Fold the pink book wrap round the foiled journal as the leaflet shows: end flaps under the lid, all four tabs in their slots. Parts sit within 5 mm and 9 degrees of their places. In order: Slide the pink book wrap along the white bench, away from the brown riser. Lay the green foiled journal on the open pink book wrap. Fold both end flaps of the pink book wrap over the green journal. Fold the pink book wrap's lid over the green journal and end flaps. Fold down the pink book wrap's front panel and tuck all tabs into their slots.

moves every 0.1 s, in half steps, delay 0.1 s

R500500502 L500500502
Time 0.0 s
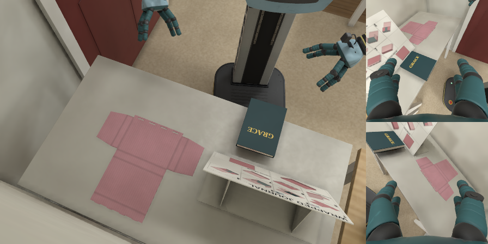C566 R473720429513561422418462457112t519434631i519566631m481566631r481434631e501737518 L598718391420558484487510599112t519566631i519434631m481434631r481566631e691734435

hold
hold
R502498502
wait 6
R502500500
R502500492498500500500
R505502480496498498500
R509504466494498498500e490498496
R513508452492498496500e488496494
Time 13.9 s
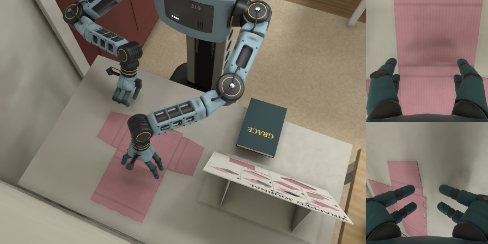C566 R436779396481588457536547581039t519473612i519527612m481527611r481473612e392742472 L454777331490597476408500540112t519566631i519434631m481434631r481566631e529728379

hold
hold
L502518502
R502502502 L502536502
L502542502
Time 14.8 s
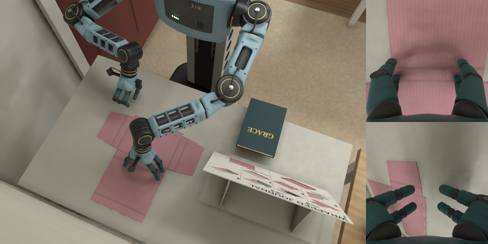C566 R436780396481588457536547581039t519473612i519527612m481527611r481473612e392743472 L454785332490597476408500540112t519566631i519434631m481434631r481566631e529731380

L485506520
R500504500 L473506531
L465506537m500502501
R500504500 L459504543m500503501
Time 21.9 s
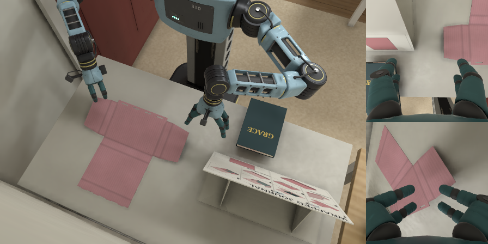C566 R411767394513586451457549575039t519473612i519527612m481528612r481473612e384730494 L518753361491598480408499538112t519566631i519434631m481434631r481566631e598720387

R462510489498462506500 L633516523504498498500
R464510487498462506500 L633516523504498498500
R468512483498462506500 L631518525504498498500
R469514481498464506500 L629520523504498496500
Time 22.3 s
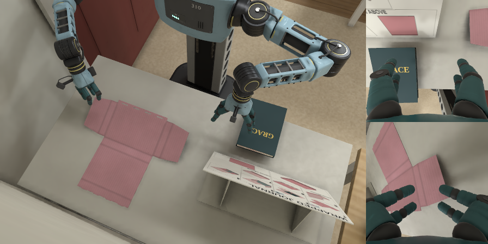C566 R406768392521586454441549565039t519473612i519527612m481528612r481473612e384730493 L538756364492598481407499537112t519566631i519434631m481434631r481566631e613715402

R471514477498464506500 L619518521
R473516475498464506500 L605516519504498498500
R481514478498470504500 L574512514
R490508486498482502500 L542506509
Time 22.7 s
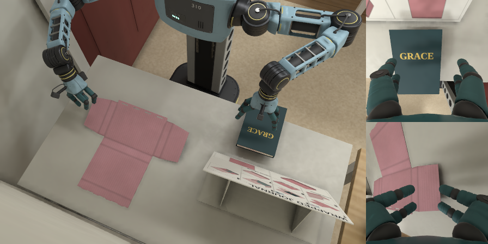C566 R400771387529587460425547547039t519473612i519527612m481528612r481473612e385732485 L561759368493598483407500536112t519566631i519434631m481434631r481566631e623708428

R496502496498492502500
hold
hold
L500500502
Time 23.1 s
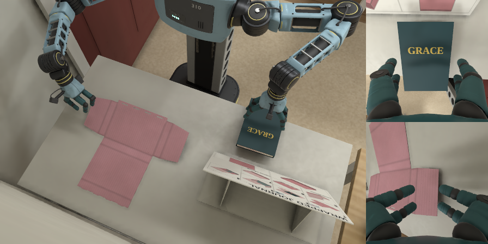C566 R399772386531587461422547543039t519473612i519527612m481528612r481473612e385732484 L565760368493598484407500536112t519566631i519434631m481434631r481566631e623707430

hold
hold
L500500502
hold
L500500502
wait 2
Lt500502499i500498499m500498499r500502499
Lt500509496i500491496m500491496r500509496
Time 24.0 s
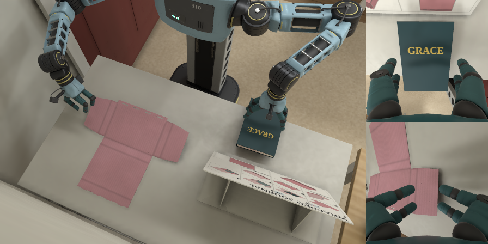C566 R399772386530587461422546543039t519473612i519527612m481528612r481473612e385732484 L565760368494599484407500536112t519566631i519434631m481434631r481566631e623707430

Lt500519489i500481489m500481489r500519489
Lt500523485i500476485m500476485r500524485
Lt500519486i500480485m500480485r500520485
Li500488490m500488490r500512490
